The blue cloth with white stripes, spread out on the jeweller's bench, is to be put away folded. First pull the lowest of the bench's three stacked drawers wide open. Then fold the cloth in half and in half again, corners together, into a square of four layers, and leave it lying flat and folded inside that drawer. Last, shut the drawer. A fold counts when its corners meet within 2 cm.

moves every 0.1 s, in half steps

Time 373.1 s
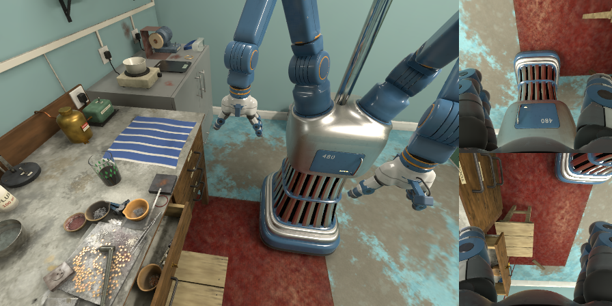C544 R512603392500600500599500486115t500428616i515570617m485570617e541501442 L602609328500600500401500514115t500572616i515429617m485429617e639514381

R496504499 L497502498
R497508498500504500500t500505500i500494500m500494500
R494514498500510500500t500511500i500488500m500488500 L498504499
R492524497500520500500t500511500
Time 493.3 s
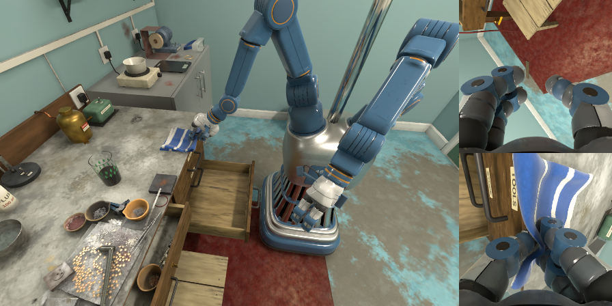C544 R470638424435576502424435507000t500493617i516509620m483508620e535528431 L554621319456581462561558554022t500523615i515479617m485478617e622540389

R501482508496488482500
R502484504495490481500
R504490505493490482500
R505490504495490486500
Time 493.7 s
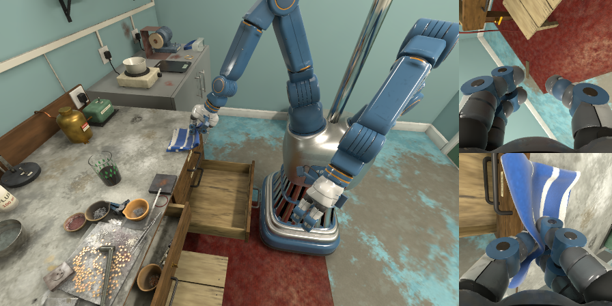C544 R471632425446584493416446503000t500493617i516509620m483508620e539524447 L554621319456581462561558554022t500523615i515479617m485478617e622540389

R503486502499492489500e521496574
R502484504500494487500e523498563
R505480504497494485500e523504578
R513466503497490478500e520520621
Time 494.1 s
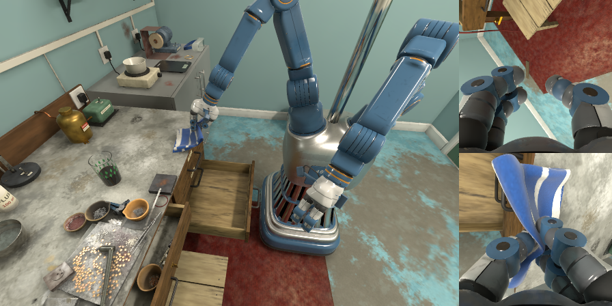C544 R473627427455588489411454500000t500493617i516509620m483508620e542524459 L554621319456582462561558554022t500523615i515479617m485478617e622540389

R518454506500486470500e513534634
R522452507506486466500e509536600
R522450507510488467500e506524558
R521450506513490470500e505512529
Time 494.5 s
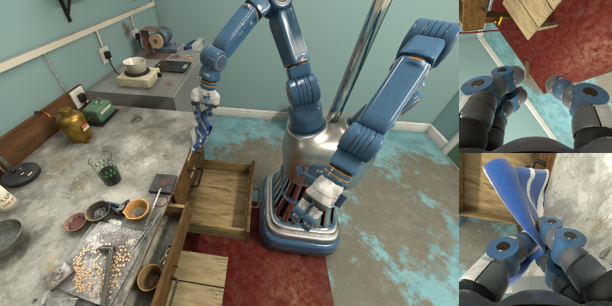C544 R479615428477597488403476490000t500493617i517509620m483508620e542531479 L554621319456582462561558554022t500523615i515479617m485478617e622540389

R519454505512492474500
R512468504510494480500
R505482504507496488500
R500494500503500492500
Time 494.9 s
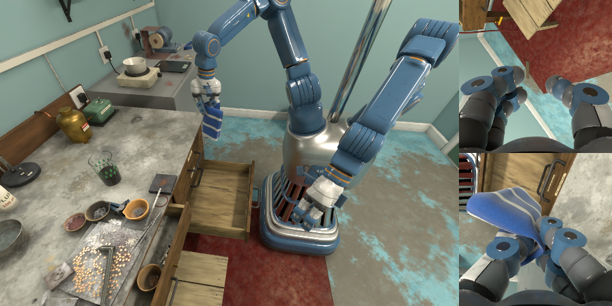C544 R483607429493600494402492484000t500493617i517509620m482508620e541532480 L554621319456581462561558554022t500523615i515479617m485478617e622540389

hold
hold
hold
hold
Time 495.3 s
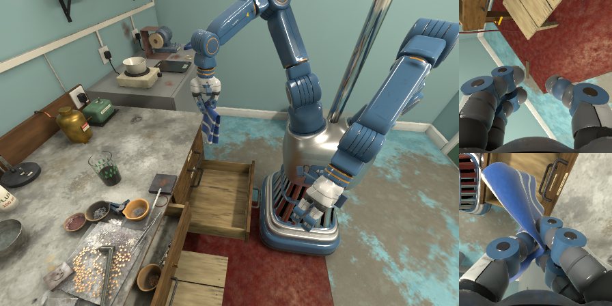C544 R483607429494600494401493484000t500493617i517509620m482508619e541532479 L554621319456581462561558554022t500523615i515479617m485478617e622540389

hold
hold
R495504496
hold
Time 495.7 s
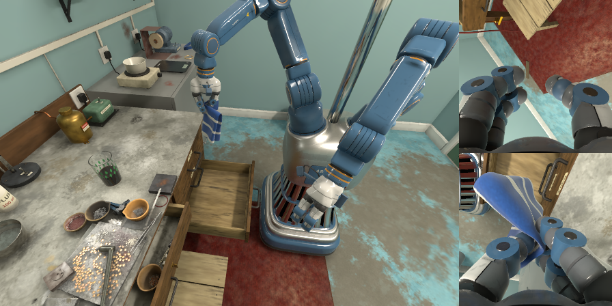C544 R483607429494600494401493484000t500493617i517509620m482508619e541532479 L554621319456581462561558554022t500523615i515479617m485478617e622540389

hold
hold
hold
hold
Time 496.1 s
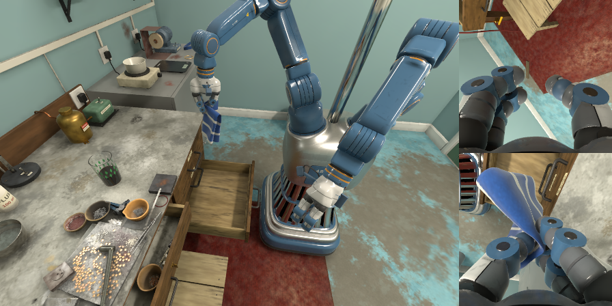C544 R483607429494600494401493484000t500493617i517509620m482508619e541532479 L554621319456581462561558554022t500523615i515479617m485478617e622540389

hold
hold
hold
hold
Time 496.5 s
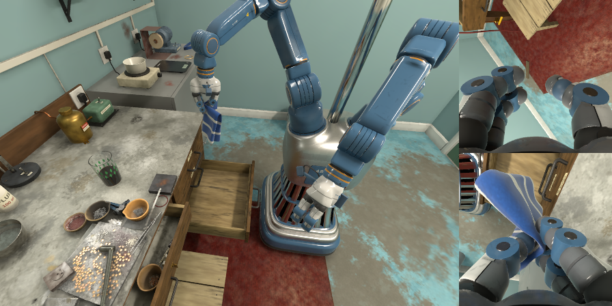C544 R483607429494600494401493484000t500493617i517509620m482508619e541532479 L554621319456581462561558554022t500523615i515479617m485478617e622540389

hold
hold
hold
hold
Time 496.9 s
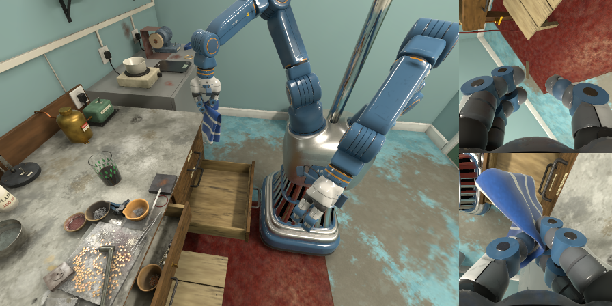C544 R483607429494600494401493484000t500493617i517509620m482508619e541532479 L554621319456581462561558554022t500523615i515479617m485478617e622540389

hold
hold
hold
hold
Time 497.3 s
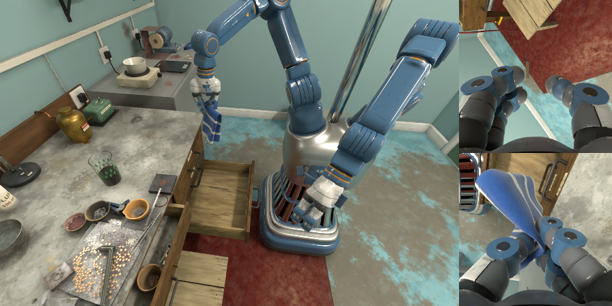C544 R483607429494600494401493484000t500493617i517509620m482508619e541532479 L554621319456581462561558554022t500523615i515479617m485478617e622540389

hold
hold
hold
hold
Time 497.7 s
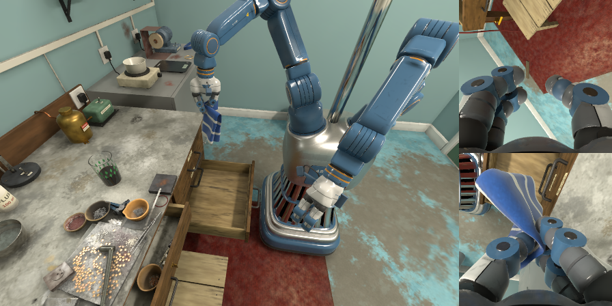C544 R483607429494600494401493484000t500493617i517509620m482508619e541532479 L554621319456581462561558554022t500523615i515479617m485478617e622540389

hold
hold
hold
hold
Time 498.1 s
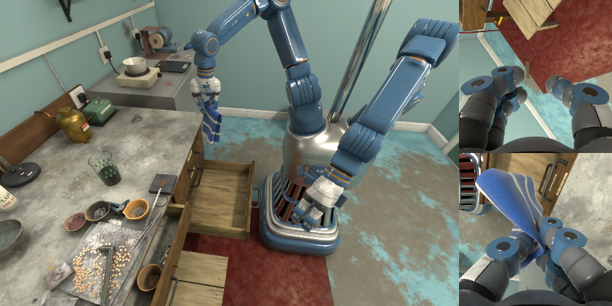C544 R483607429494600494401493484000t500493617i517509620m482508619e541532479 L554621319456581462561558554022t500523615i515479617m485478617e622540389

hold
hold
R499506494500504500500
R504508491502510501500
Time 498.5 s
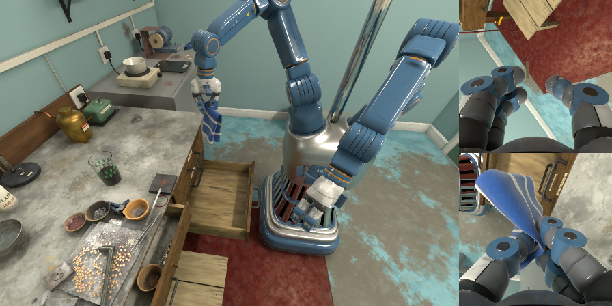C544 R483607429493600494401493487000t500493617i517509620m482508619e541532479 L554621319456581462561558554022t500523615i515479617m485478617e622540389

R512510484503520500500
R517512478503528500500
R521516476503532500500
R522518474502536501500
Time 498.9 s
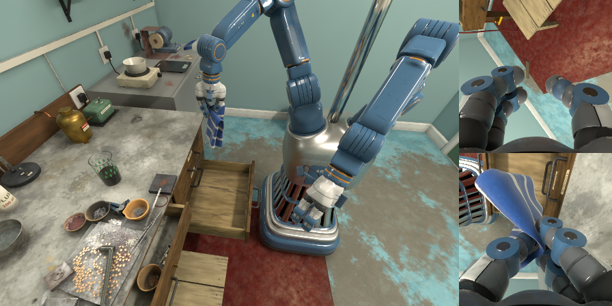C544 R487609425492600498400493505000t500493617i517509620m482508620e543529475 L554621319456581462561558554022t500523615i515479617m485478617e622540389

R523516473503536502500
R523516473504534501500
R522516474503534500500
R522516474503536500500
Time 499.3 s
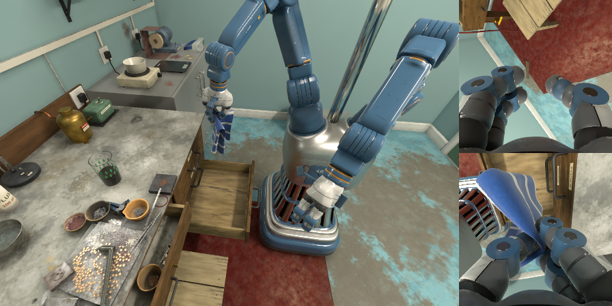C544 R494612419491600503407491535000t500493616i517509620m482508620e544526468 L554621319456581462561558554022t500523615i515479617m485478617e622540389

R522518474502536501500
R522520471502534501500
R515526471500534500500
R510534470501536498500
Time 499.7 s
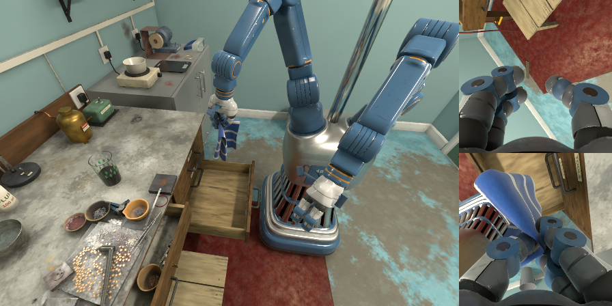C544 R498616413491599506420489559000t500493616i517509620m482508619e544524461 L554621319456581462561558554022t500523615i515479617m485478617e622540389

R503544467501536498500
R498550466500536500500
R497550465500536500500
R497550465498534499500
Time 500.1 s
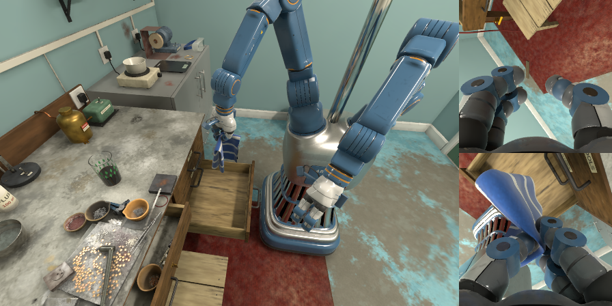C544 R499626406494599509440489579000t500493616i517509620m482508619e541523445 L554621319456581462561558554022t500523615i515479617m485478617e622540389

R496552466497534500500
R496552466498534499500
R497552465498536499500
R497552465499536502500e488516450
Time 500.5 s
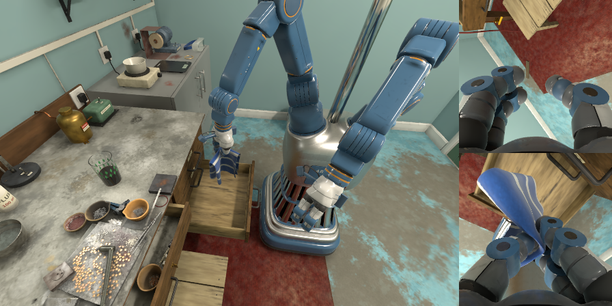C544 R499637398497600509463490593000t500493616i517509620m482508619e537526429 L554621319456581462561558554022t500523615i515479617m485478617e622540389

R496552469499534502500e483520459
R495556471496532499500e478522466
R495566474491528498500e473526472
R493574480488526499500e467530480
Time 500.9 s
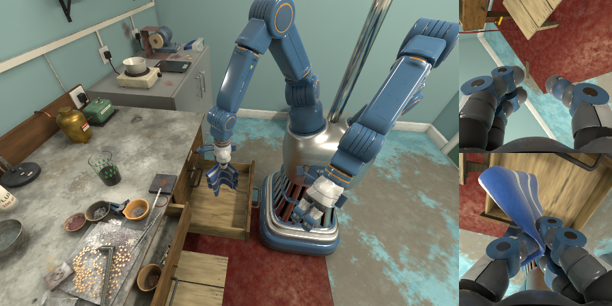C544 R499649393499600507484493598000t500493616i517509620m482508619e531533419 L554621319456581462561558554022t500523615i515479617m485478617e622540389

R494578485484522501500e462532491
R494584488482520501500e454536498
R493586490480520500500e452544501
R493586490480518500500e450550502
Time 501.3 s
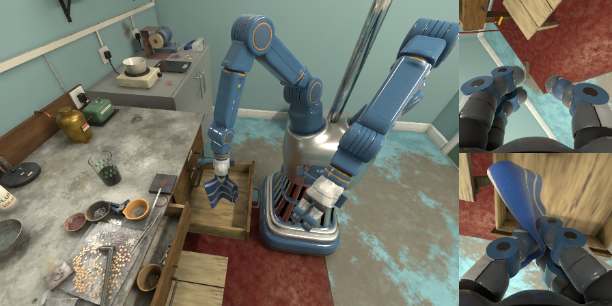C544 R497669390499600492503508600000t500493616i517509620m482508619e519544418 L554621319456581462561558554022t500523615i515479617m485478617e622540389

R493582490482518501500e456550502
R494574491482516501500
R496556492487512500500
R496536495493508500500
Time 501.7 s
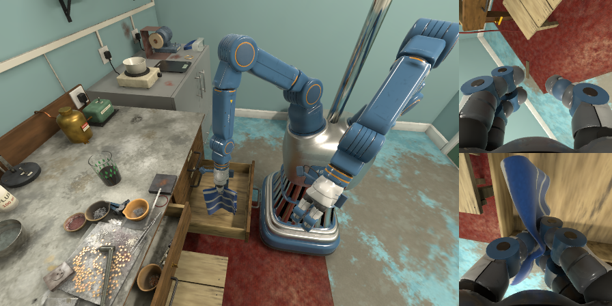C544 R497683388497598482514519597000t500493616i517509620m482508619e509556418 L554621319456581462561558554022t500523615i515479617m485478617e622540389

R497520498
R497508500497500500500
hold
hold
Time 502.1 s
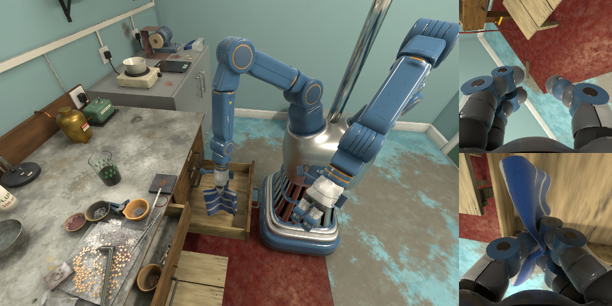C544 R497684388497598480515521597000t500493616i517509620m482508619e507558419 L554621319456581462561558554022t500523615i515479617m485478617e622540389

hold
hold
hold
hold
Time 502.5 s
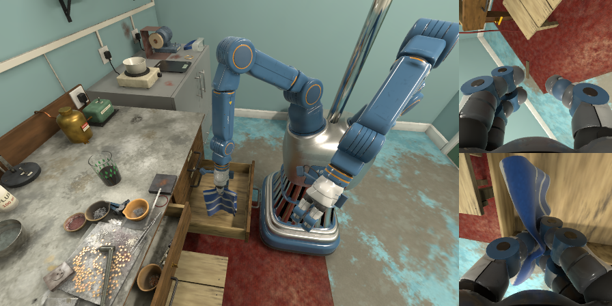C544 R497684388497598480515521597000t500493616i517509620m482508619e507558419 L554621319456581462561558554022t500523615i515479617m485478617e622540389

hold
hold
hold
hold
R497506500
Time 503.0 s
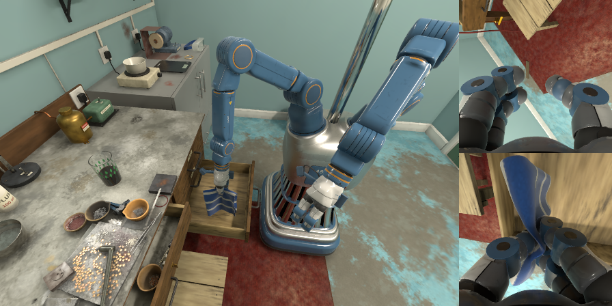C544 R497684388497598480515521597000t500493616i517509620m482508619e507558419 L554621319456581462561558554022t500523615i515479617m485478617e622540389

R499516502
R498526506497500500500
R498536516494500501500e494516491
R499542527e493520490
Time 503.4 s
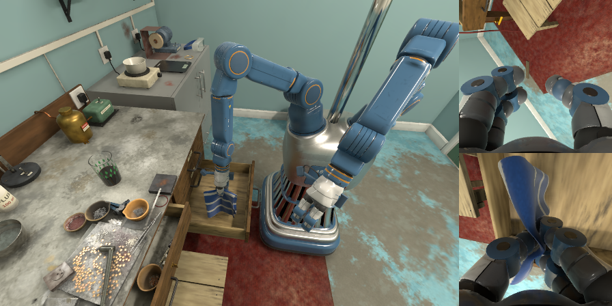C544 R497689390496597478515522596000t500493616i517509620m482508619e505562419 L554621319456581462561558554022t500523615i515479617m485478617e622540389

R502540534497500500500e493518492
R500536543e492516497
R502536547494500501500e488520506
R503538545492500501500e484526518
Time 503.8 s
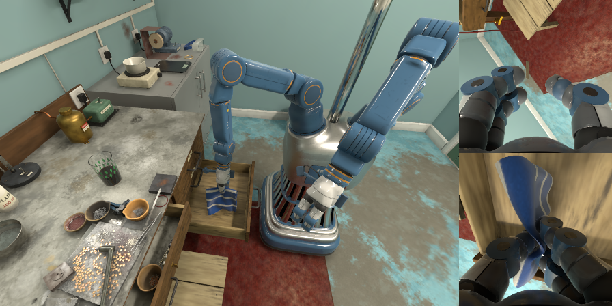C544 R498697401496597474515526595000t500493616i517509620m482508619e501568421 L554621319456581462561558554022t500523615i515479617m485478617e622540389

R506540545489500501500e482532524
R504540544486500502500e481536528
R503542542484500501500
R504544541484500501500
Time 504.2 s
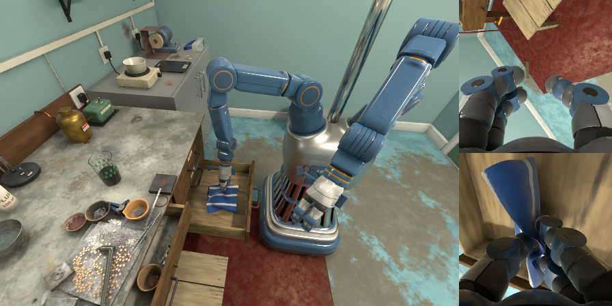C544 R500706410494593464514536592000t500493616i517509620m482508619e496578429 L554621319456581462561558554022t500523615i515479617m485478617e622540389

R505542539486500502500
R504542538488500503500
R502540534490500503500
R503538532493500500500
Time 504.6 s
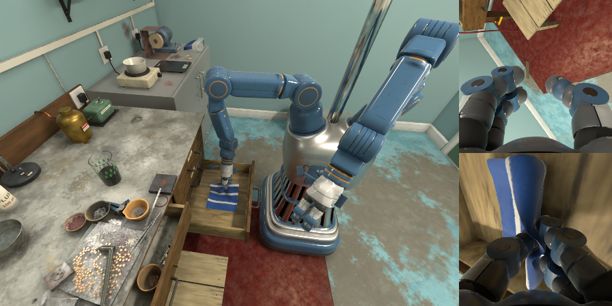C544 R501714419493590456513545589000t500493616i517509620m482508619e492590438 L554621319456581462561558554022t500523615i515479617m485478617e622540389

R503534530496500499500
R503528525497500500500
R501522518
R499516514
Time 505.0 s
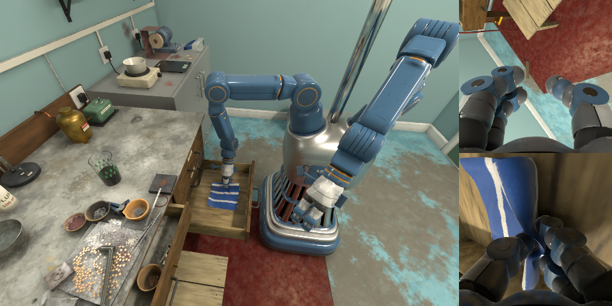C544 R502719424493589454513546588000t500493616i517509620m482508619e492596442 L554621319456581462561558554022t500523615i515479617m485478617e622540389

R498510506
hold
hold
hold
hold
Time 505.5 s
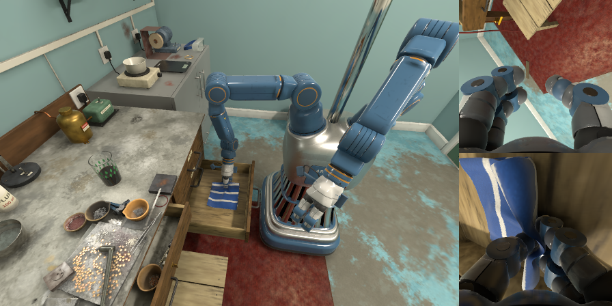C544 R502720424493589454513546588000t500493616i517509620m482508619e492597443 L554621319456581462561558554022t500523615i515479617m485478617e622540389

R498496493
R497486485
R492474474503500500500
R490462464
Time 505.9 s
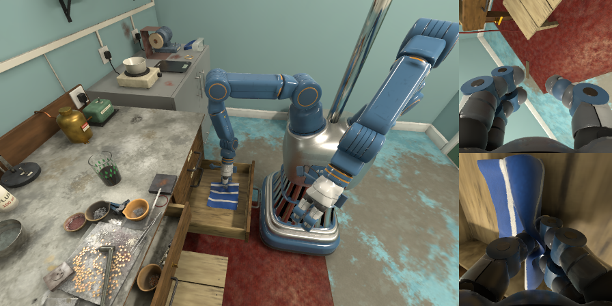C544 R501715420493589455513545588000t500493616i517509620m482508619e492593440 L554621319456581462561558554022t500523615i515479617m485478617e622540389

R491452456503500500500
R491446453504500498500
R489444449504500498500e519424472
R490440447504500498500e524424475
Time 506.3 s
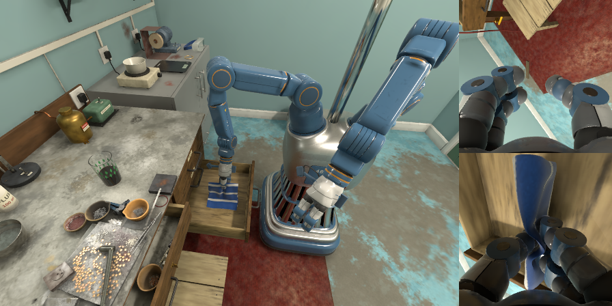C544 R499702409493590458514543589000t500493616i517509620m482508619e495579434 L554621319456581462561558554022t500523615i515479617m485478617e622540389

R491438453504500498500e528422476
R491438456e532424482
R491442463503500500500e533430490
R492446468
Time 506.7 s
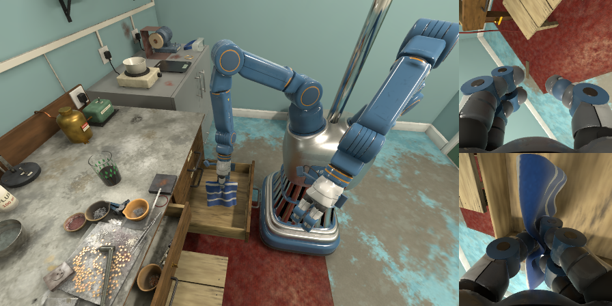C544 R498688400493591460514541590000t500493616i517509620m482508619e501564431 L554621319456581462561558554022t500523615i515479617m485478617e622540389

R494460478
R495476484501502498500
R494490491500516493500
R495498496497532485500
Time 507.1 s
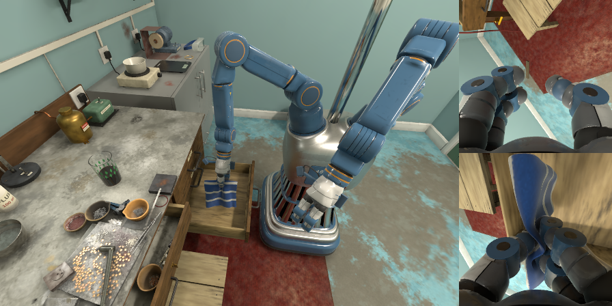C544 R498682397493592461523540589000t500493616i517509620m482508619e504558432 L554621319456581462561558554022t500523615i515479617m485478617e622540389

R497504500495550476500
R497504500495566471500
R496504499496578466500
R496504499495584464500
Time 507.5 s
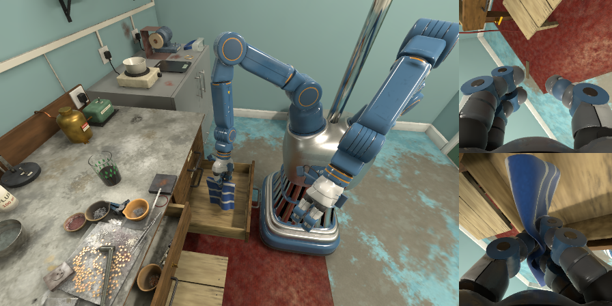C544 R497682397493592460573531561000t500493616i517509620m482508619e502559437 L554621319456581462561558554022t500523615i515479617m485478617e622540389

R497504500495588461500
R497502500493590460500e504490501
R497502500493592460500
R497502498495592461500e507488490
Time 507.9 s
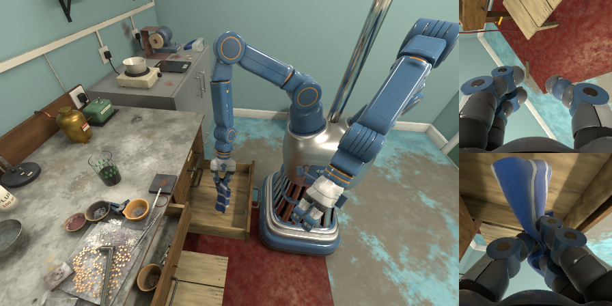C544 R497682397494592460600509505000t500493616i517509620m482508619e502560441 L554621319456581462561558554022t500523615i515479617m485478617e622540389

R497504500495590461500e507488488
R498504499493590460500e507488490
R498504499493592460500
R496502499495592461500e508486493
